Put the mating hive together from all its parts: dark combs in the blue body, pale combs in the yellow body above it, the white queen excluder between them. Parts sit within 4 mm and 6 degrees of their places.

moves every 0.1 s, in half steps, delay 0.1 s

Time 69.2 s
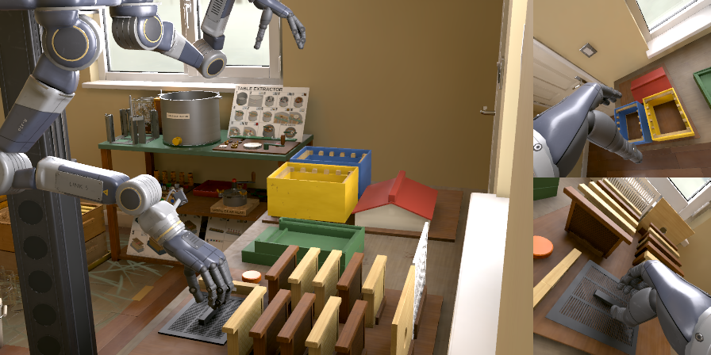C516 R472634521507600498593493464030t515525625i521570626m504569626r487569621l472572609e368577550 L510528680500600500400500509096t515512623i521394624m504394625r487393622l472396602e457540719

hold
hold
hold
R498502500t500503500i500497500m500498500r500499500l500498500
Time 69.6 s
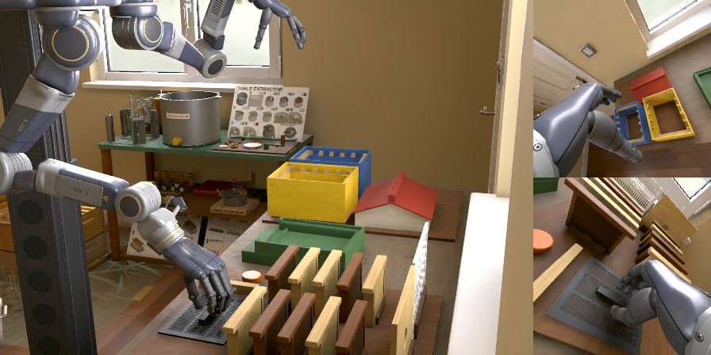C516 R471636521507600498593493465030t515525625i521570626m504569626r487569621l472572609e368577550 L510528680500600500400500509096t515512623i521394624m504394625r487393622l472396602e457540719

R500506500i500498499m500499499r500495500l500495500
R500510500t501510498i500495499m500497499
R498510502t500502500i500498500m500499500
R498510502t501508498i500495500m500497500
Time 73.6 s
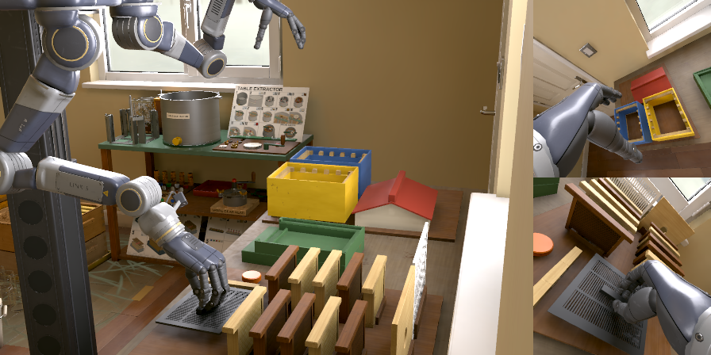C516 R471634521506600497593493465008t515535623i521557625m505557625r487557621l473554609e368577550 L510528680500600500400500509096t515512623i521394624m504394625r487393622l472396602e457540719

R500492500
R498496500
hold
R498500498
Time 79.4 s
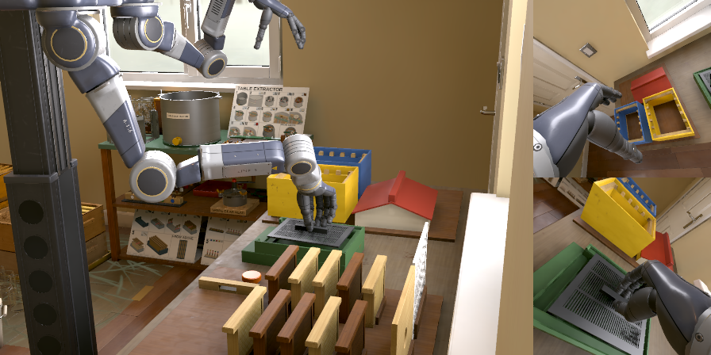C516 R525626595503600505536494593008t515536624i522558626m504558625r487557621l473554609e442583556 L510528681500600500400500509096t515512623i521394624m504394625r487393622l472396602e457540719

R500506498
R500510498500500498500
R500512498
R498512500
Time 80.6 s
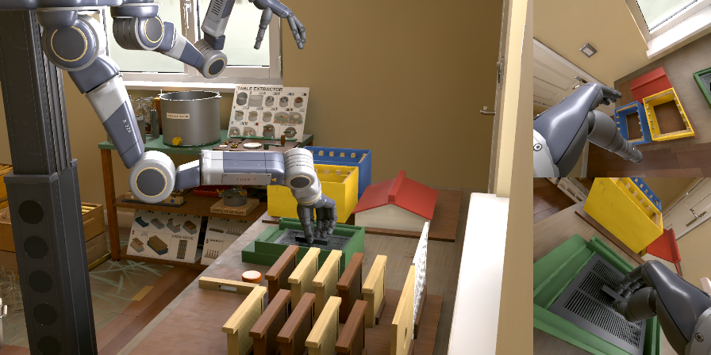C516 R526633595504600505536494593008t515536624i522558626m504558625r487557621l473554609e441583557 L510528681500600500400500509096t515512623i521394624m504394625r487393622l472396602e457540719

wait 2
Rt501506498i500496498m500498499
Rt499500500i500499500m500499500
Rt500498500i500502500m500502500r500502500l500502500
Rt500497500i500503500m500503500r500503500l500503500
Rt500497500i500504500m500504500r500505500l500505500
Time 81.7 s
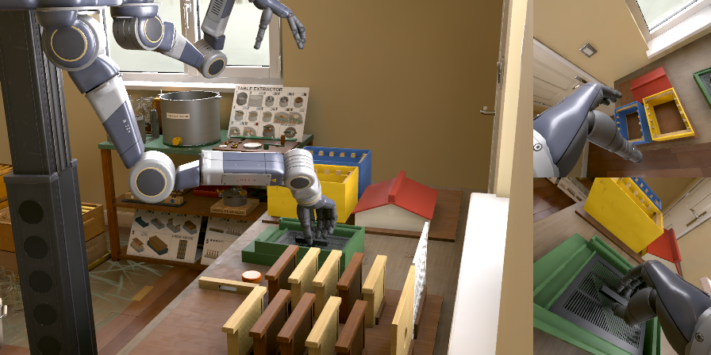C516 R526633595504600505536494593024t515528624i522567626m504566626r487566621l473564609e441583557 L510528681500600500400500509096t515512623i521394624m504394625r487393622l472396602e457540719

Rl500505500
hold
hold
R498484498
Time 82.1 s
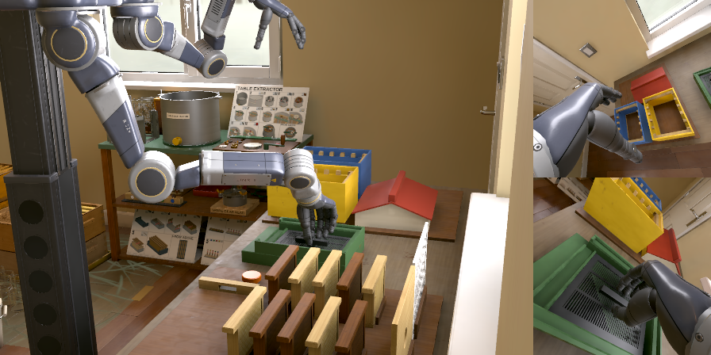C516 R526633595504600505536494593025t515527624i521567626m504567626r487567622l473569609e441583557 L510528681500600500400500509096t515512623i521394624m504394625r487393622l472396602e457540719

R497468496
R490454492502498500500
R480446483
R466454472502498502500
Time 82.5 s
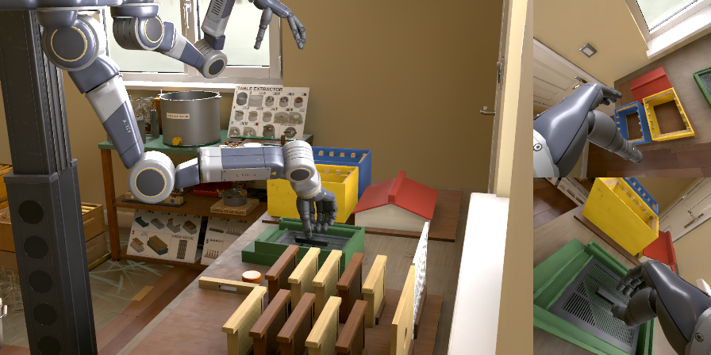C516 R524626594504600506535493593025t515527624i521567626m504567626r487567622l473569609e440583556 L510528681500600500400500509096t515512623i521394624m504394625r487393622l472396602e457540719

R452470462
R447482457500498502500
R446490455500498502500
R448496451
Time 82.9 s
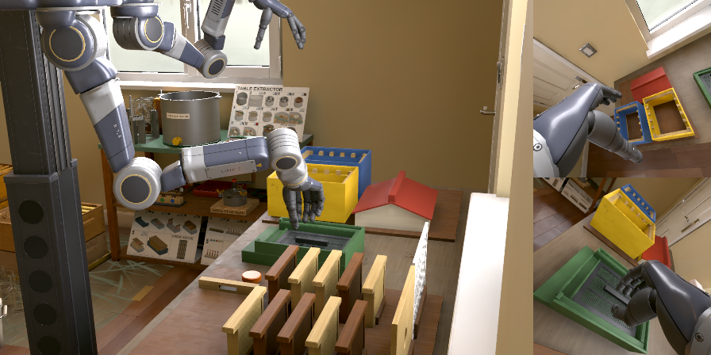C516 R516620587504600506534493594025t515527624i521567626m504567626r487567622l473569609e434586554 L510528681500600500400500510096t515512623i521394624m504394625r487393622l472396602e457540719

R447500449
R447502449
R449502447
R449500445
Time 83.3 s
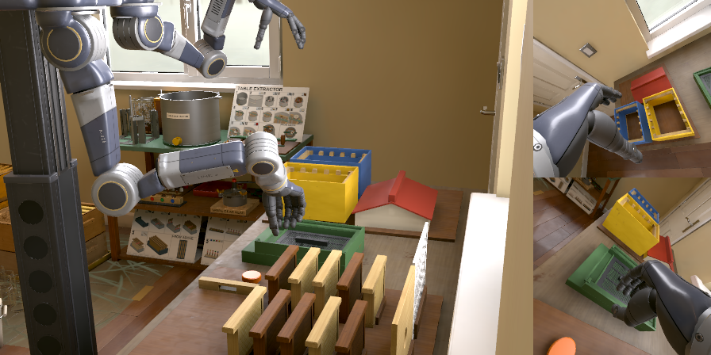C516 R503620575503600507534493594025t515527624i521567626m504567626r487567622l473569609e421589553 L510528681500600500400500509096t515512623i521394624m504394625r487393622l472396602e457540719

R449502447
R453504446
R455504448
R455506448
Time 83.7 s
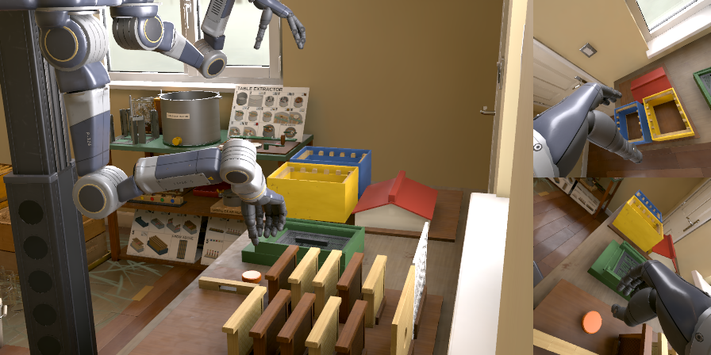C516 R494620565503600507534492594025t515527624i521567626m504567626r487567622l473569609e415590554 L510528680500600500400500509096t515512623i521394624m504394625r487393622l472396602e457540719

R455510448
R458518451
R461528457
R470536469
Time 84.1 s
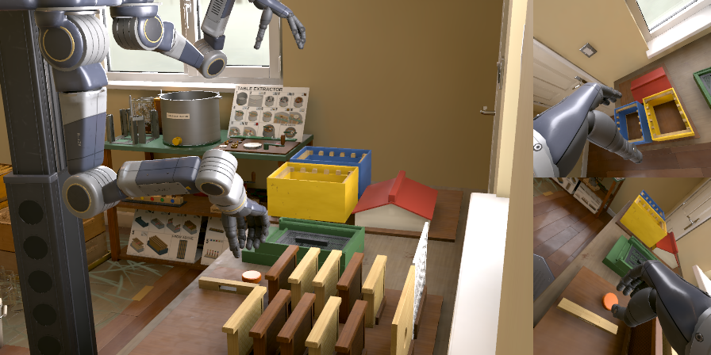C516 R484623554503600507534492594025t515527624i521567626m504567626r487567622l473569609e410590555 L510528680500600500400500509096t515512623i521394624m504394625r487393622l472396602e457540719

R480542479
R489538486
R492528489
R495514493
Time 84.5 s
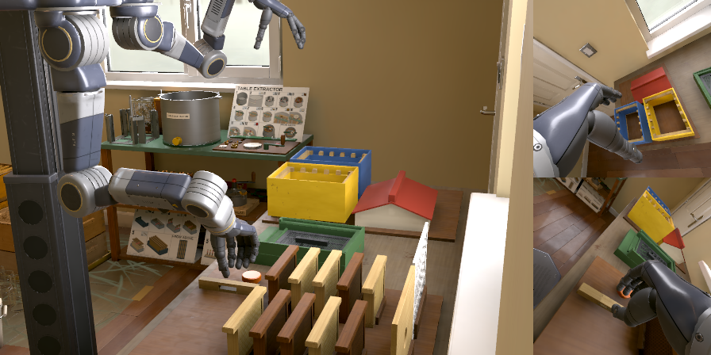C516 R480631549503600507534493594025t515527624i521567626m504567626r487567622l473569609e408590556 L510528680500600500400500509096t515512623i521394624m504394625r487393622l472396602e457540719

hold
hold
hold
R498504500
R498510500
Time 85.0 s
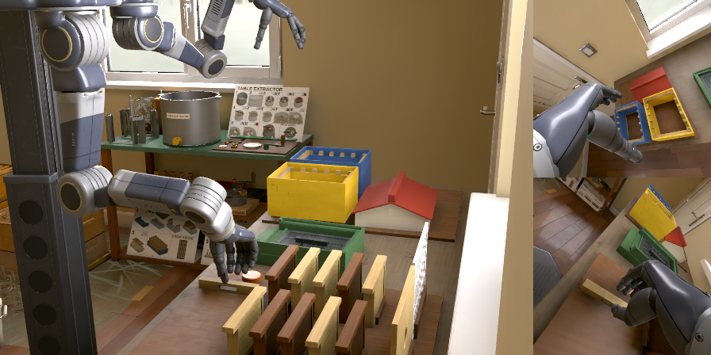C516 R479633548503600507534493594025t515527624i521567626m504567626r487567622l473569609e408590556 L510528680500600500400500509096t515512623i521394624m504394625r487393622l472396602e457540719

R496516501
R496520501500500502500
R496518501
R498514498
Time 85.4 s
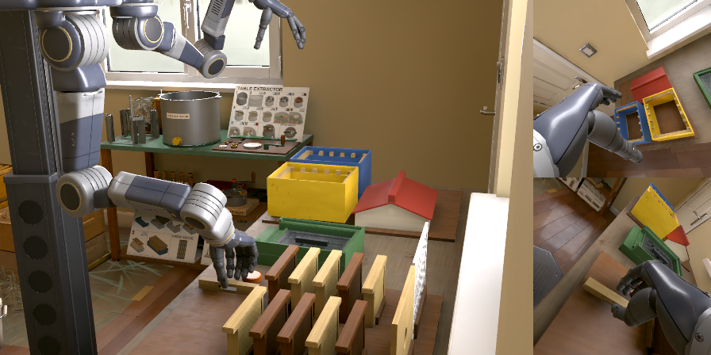C516 R479636548502600507534493594025t515527624i521567626m504567626r487567622l473569609e407590556 L510528680500600500400500509096t515512623i521394624m504394625r487393622l472396602e457540719

R498512498
R500508498
R498504498
hold
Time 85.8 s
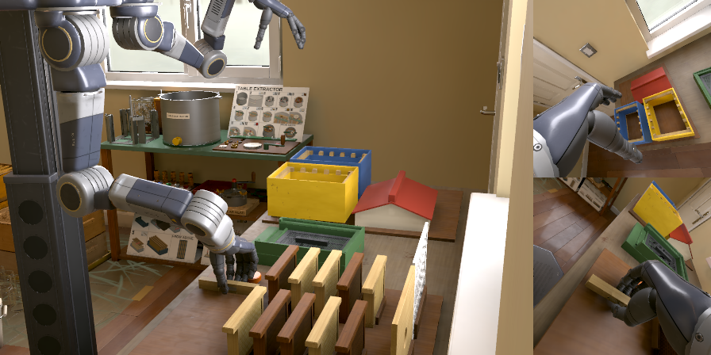C516 R479639548502600507534493594025t515527624i521567626m504567626r487567622l473569609e407590556 L510528680500600500400500509096t515512623i521394624m504394625r487393622l472396602e457540719

hold
hold
Rt500504501i500493500m500494500r500494500l500495500
hold
Rt500504500i500493499r500494500l500495500
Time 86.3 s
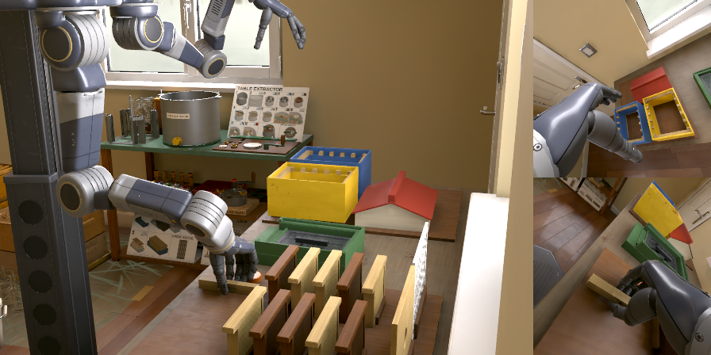C516 R479639548502600507534493594021t515529624i521564626m504564626r487564622l472567609e407590556 L510528680500600500400500509096t515512623i521394624m504394625r487393622l472396602e457540719

Rt500505500i500493500m500494500r500494500l500495500
Rt500505500i500494500m500494500r500494500l500495500
Rt500500499i500499500m500494500r500494500l500495500
Rt500503499i500496499m500499499r500498499l500493500
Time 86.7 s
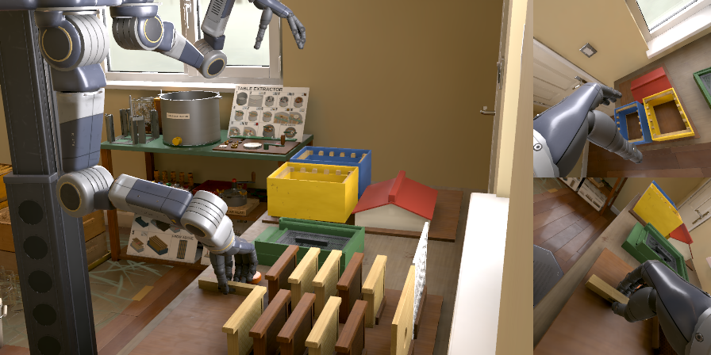C516 R479639548502600507534493594012t515531625i521558626m504557626r487557622l472560609e407590556 L510528680500600500400500509096t515512623i521394624m504394625r487393622l472396602e457540719

Rt501510497i500494498m500499499r500498499l500493500
Rt501516495i500491497m500499498
Rt501518495i500491497m500497499
Rm500496498
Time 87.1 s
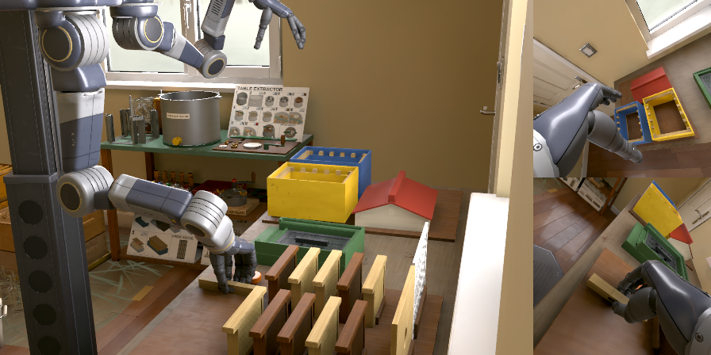C516 R479639548502600507534493594010t515532624i521557626m504557625r487557622l472553609e407590556 L510528680500600500400500509096t515512623i521394624m504394625r487393622l472396602e457540719

Ri499490496r501498499
Rt500515495
hold
hold
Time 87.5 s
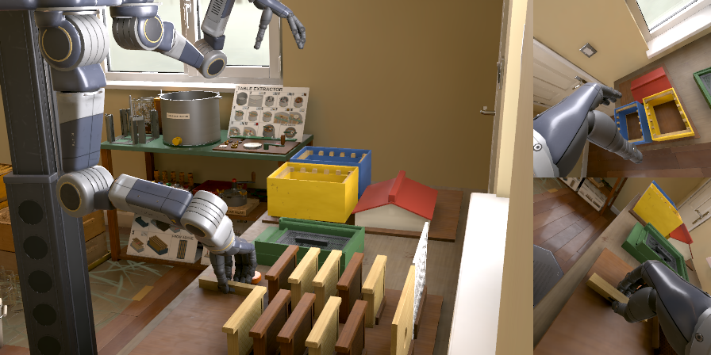C516 R479639548502600507534493594010t515533624i521557626m503557625r488557622l472553609e407590556 L510528680500600500400500509096t515512623i521394624m504394625r487393622l472396602e457540719

hold
R498486498
R498470498500502500500
R499456504500508500500
R502448512500516500500
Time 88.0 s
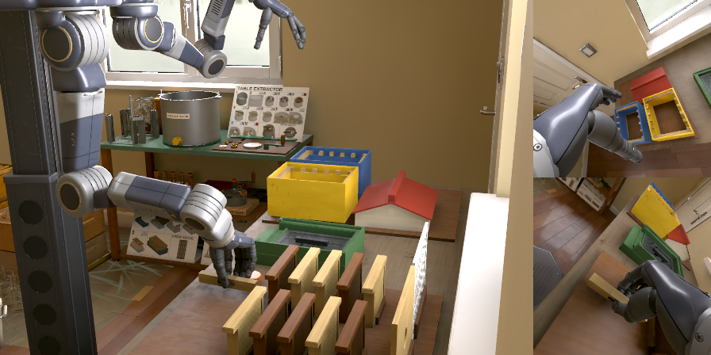C516 R479634548502600507536493593010t515533624i521557626m503557625r488557622l472553609e406590557 L510528680500600500400500509096t515512623i521394624m504394625r487393622l472396602e457540719

R509452525500524500500
R514460540500528500500
R520470551502528500500
R521478555502530500500
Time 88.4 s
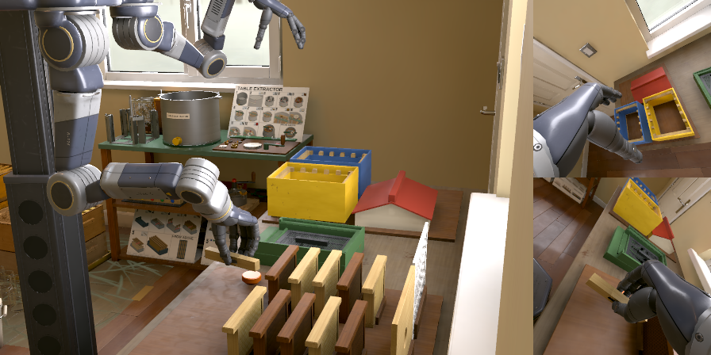C516 R481625555503600506552493585010t515533624i521557626m503557625r488557622l472553609e402589558 L510528680500600500400500509096t515512623i521394624m504394625r487393622l472396602e457540719

R521486553500532500500
R519492547500532498500
R517494544500532498500
R514494542500532500500
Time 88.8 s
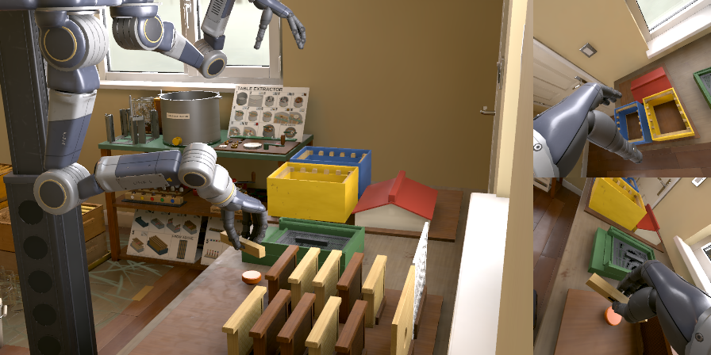C516 R487622568504600505573494568010t515533624i521557626m503557625r488557622l472553609e394588558 L510528681500600500400500509096t515512623i521394624m504394625r487393622l472396602e457540719

R514494540500534500500
R514496540500534498500
R514496538502532498500
R513496536502532500500
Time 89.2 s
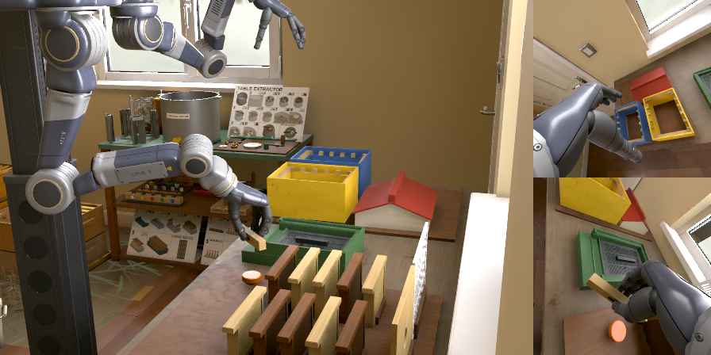C516 R491622577506600504587493548010t515533624i521557626m503557625r488557622l472553609e391587556 L510528681500600500400500509096t515512623i521394624m504394625r487393622l472396602e457540719

R514498538500534500500
R514498538500534500500
R513496536500532500500
R513496536500532498500
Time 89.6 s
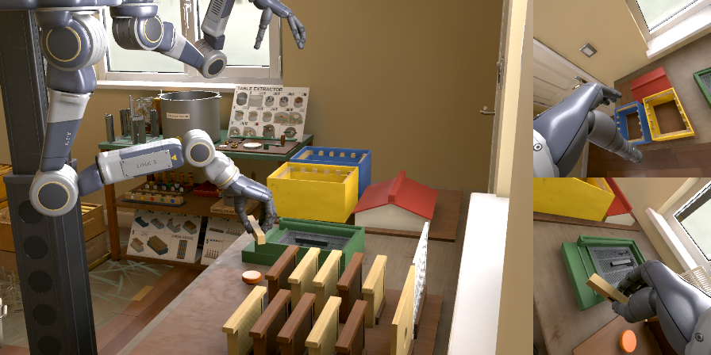C516 R494621585506600502597494525010t515533624i521557626m503557625r488556622l472553609e393588554 L510528681500600500400500509096t515512623i521394624m504394625r487393622l472396602e457540719

R513498534502534498500
R513498534502534500500
R515498536500532500500
R517498535500532500500
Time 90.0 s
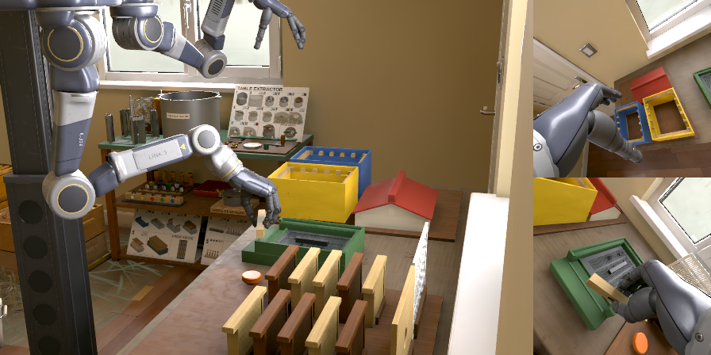C516 R498621593507600500600493500010t515533624i521557626m503557625r488556622l472553609e403589552 L510528681500600500400500509096t515512623i521394624m504394625r487393622l472396602e457540719

R517498533500534500500
R515500534500532500500
R512506532502528500500
R512514528502522500500
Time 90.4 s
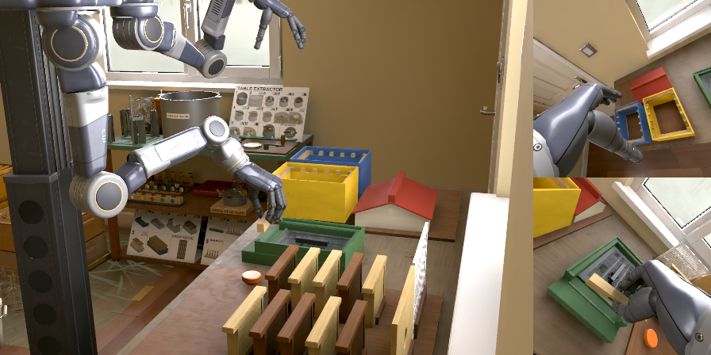C516 R501622601507600499597493477010t515533624i521557626m503557625r488556622l472553609e418589552 L510528681500600500400500509096t515512623i521394624m504394625r487393622l472396602e457540719

R508518521500516500500
R504516511500508500500
R501508504
Rt499515495m501497499
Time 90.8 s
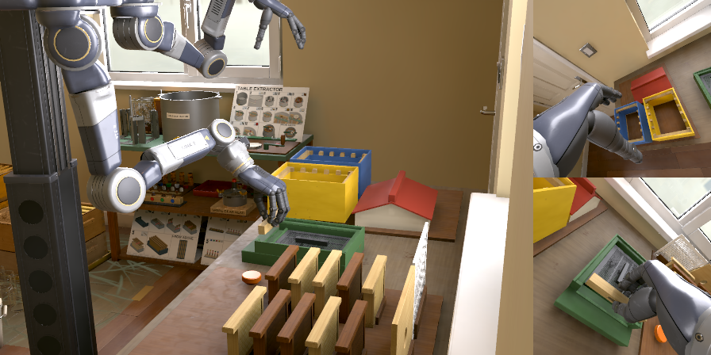C516 R503625604507600498595493469009t515533624i521557626m503556625r488556622l472553609e423589554 L510528681500600500400500509096t515512623i521394624m504394625r487393622l472396602e457540719

R498500498500502500500
hold
hold
hold
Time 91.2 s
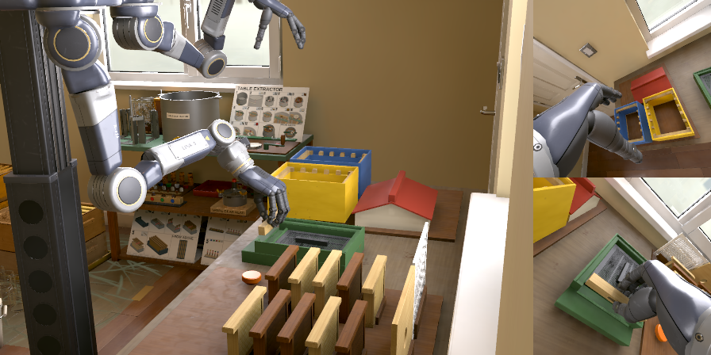C516 R503625604507600498595493469009t514533624i521557626m504557625r488557622l472553609e424588554 L510528681500600500400500509096t515512623i521394624m504394625r487393622l472396602e457540719

R498502498
R498504498
R498508498500498502500
R498512498
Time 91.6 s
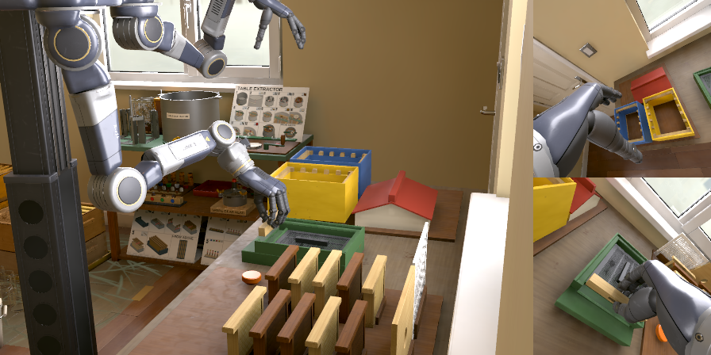C516 R503626605506600498595494469009t514533624i521557626m504557625r488557622l472553609e423588554 L510528681500600500400500509096t515512623i521394624m504394625r487393622l472396602e457540719

R498514498
R498514498t502515496r500498499
R496514499
R496516499
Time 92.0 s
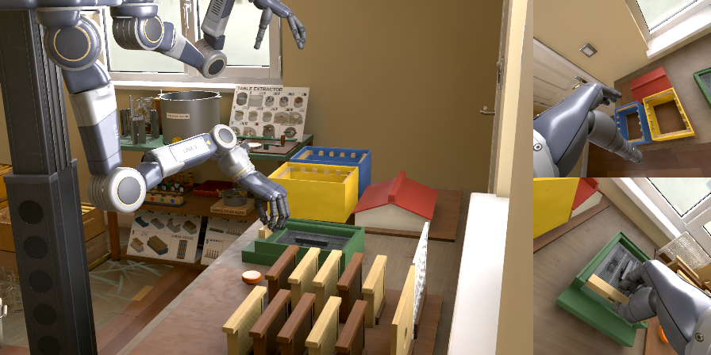C516 R503629605506600498595494470009t515533624i521557626m504556625r488556621l472554609e423588554 L510528681500600500400500509096t515512623i521394624m504394625r487393622l472396602e457540719

R496516499
R497514496t501516495m500498500r500500501l500498499
R499514496
R499518496
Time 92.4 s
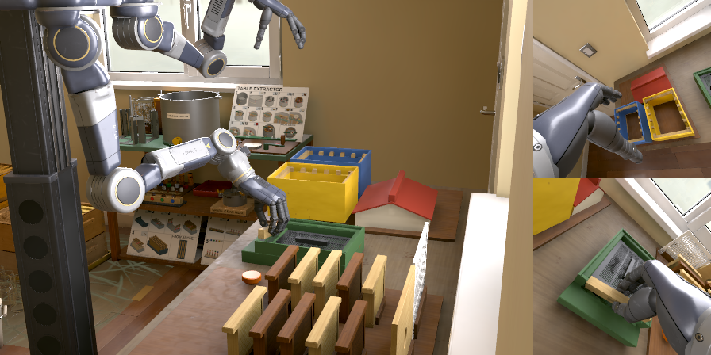C516 R503631605506600498595494470010t515532625i521557626m504557626r487557622l472554609e423589554 L510528681500600500400500509096t515512623i521394624m504394625r487393622l472396602e457540719

R499518496i499491497m500496498r500498499l501499500
R497520496
hold
Ri500492498m500498499r500499500
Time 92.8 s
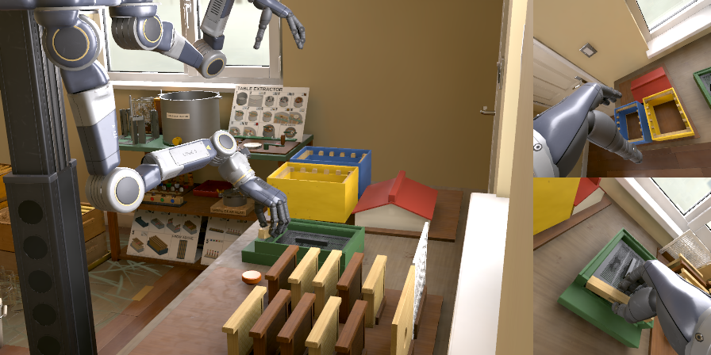C516 R503632605506600498595493470012t515531625i521557626m504557625r487556622l472554609e423589554 L510528681500600500400500509096t515512623i521394624m504394625r487393622l472396602e457540719

hold
hold
R497506496502502500500
hold
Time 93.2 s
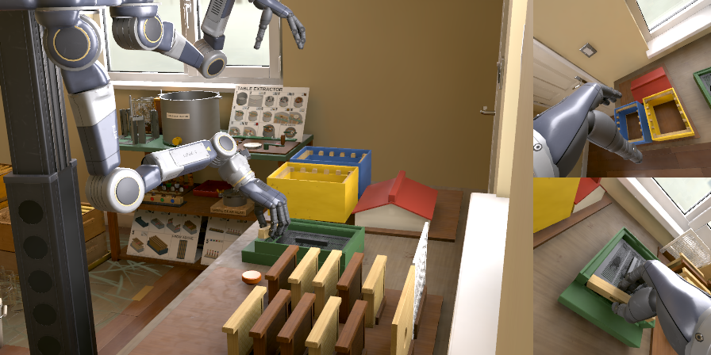C516 R503633605506600498595494470012t515531625i521558626m504557625r487556622l472554610e423589554 L510528681500600500400500510096t515512623i521394624m504394625r487393622l472396602e457540719

R497506496504500499500
R497506496504500499500
R497504496504500499500
R498504498504500499500
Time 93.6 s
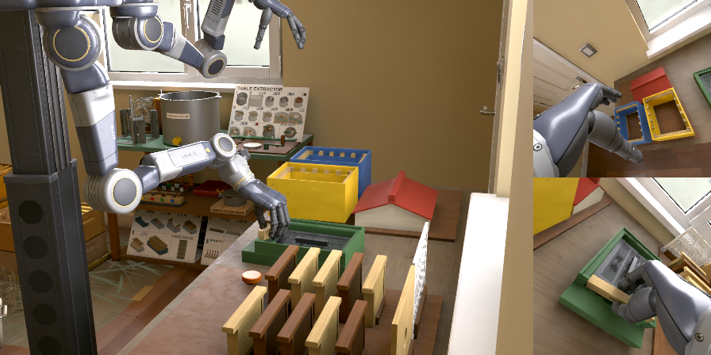C516 R503633605507600501595494469012t515531625i521558626m504557625r487556622l473554610e421589553 L510528681500600500400500509096t515512623i521394624m504394625r487393622l472396602e457540719

hold
Ri499490496l500498499
hold
hold
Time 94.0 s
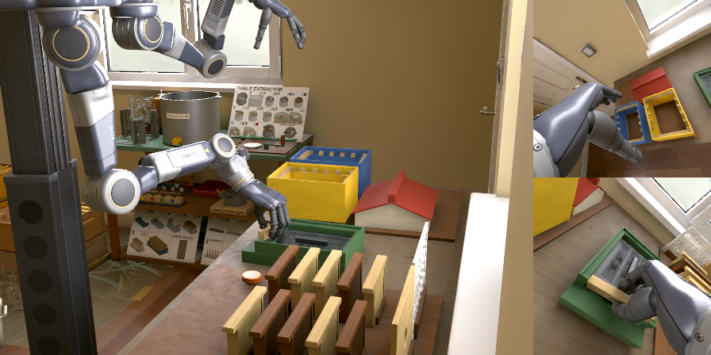C516 R503633605507600502595494469012t515531625i521558626m504557625r487556622l473554609e421589553 L510528680500600500400500509096t515512623i521394624m504394625r487393622l472396602e457540719

Rt501509498i500495499m500499500l500499500
Rt500501500i500500501m500500501r500501500l500500501
Rt500499500i500502500m500502500r500502500l500502500
Rt500498499i500503499m500503500r500503500
Rt500497499i500504499m500505500r500504500l500505500
